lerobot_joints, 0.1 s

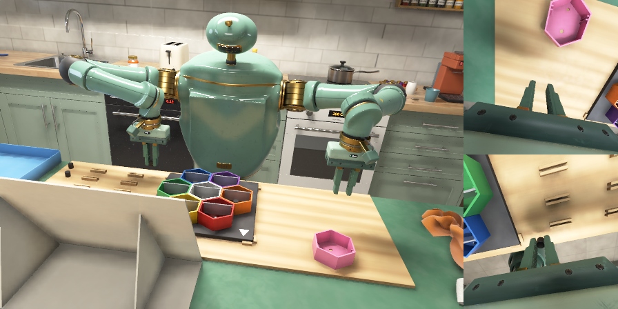R joints 125 53 -107 134 -111 98 47, 395 -203 63, 0 0 -100, 1 -100 0, 15. L joints 128 61 -107 98 139 -113 73, 525 358 116, 0 0 -100, 0 -100 0, 22. Torso joints 207. Base. Camera 1271 144 531, -90 -9 -42, -13 99 6
{"right_j1.pos": 125.1, "right_j2.pos": 53.2, "right_j3.pos": -107.1, "right_j4.pos": 133.8, "right_j5.pos": -111.3, "right_j6.pos": 98.1, "right_j7.pos": 47.3, "right_grip.pos": 13, "left_j1.pos": 127.8, "left_j2.pos": 61.0, "left_j3.pos": -106.6, "left_j4.pos": 97.8, "left_j5.pos": 138.6, "left_j6.pos": -113.2, "left_j7.pos": 72.7, "left_grip.pos": 20, "t1.pos": 206.9, "forward.pos": 0.0, "left.pos": 0.0, "turn_left.pos": 0.0}

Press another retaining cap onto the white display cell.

{"right_j1.pos": 125.9, "right_j2.pos": 43.9, "right_j3.pos": -105.2, "right_j4.pos": 125.9, "right_j5.pos": -107.2, "right_j6.pos": 97.7, "right_j7.pos": 48.4, "right_grip.pos": 0, "left_j1.pos": 127.6, "left_j2.pos": 61.0, "left_j3.pos": -106.6, "left_j4.pos": 97.7, "left_j5.pos": 138.5, "left_j6.pos": -113.0, "left_j7.pos": 72.6, "left_grip.pos": 20, "t1.pos": 207.7, "forward.pos": 0.1, "left.pos": 0.0, "turn_left.pos": 0.0}
